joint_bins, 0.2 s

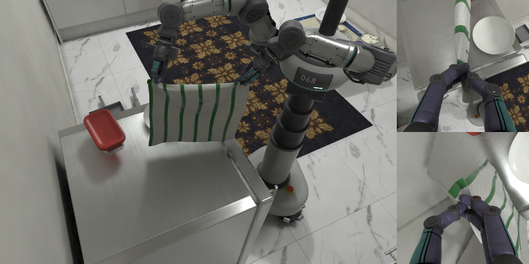R joints 150 6 -53 70 44 -64 128, 392 -412 299, 51 -8 -86, -85 7 -52, 0, tips 0 -1 95, 8 2 97, -8 -3 95. L joints 123 -11 99 68 104 66 -74, 308 -196 298, 30 -57 -77, -93 -35 -11, 0, tips 0 2 96, 8 2 97, -8 -5 97. Torso joints 305. Camera 934 -80 860, -58 -22 -79, -36 93 0

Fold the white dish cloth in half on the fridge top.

130 128 126 130 126 126 126 0 128 128 128 128 128 128 128 128 128 128 128 129 132 128 126 134 0 128 128 128 128 128 128 128 128 128 128
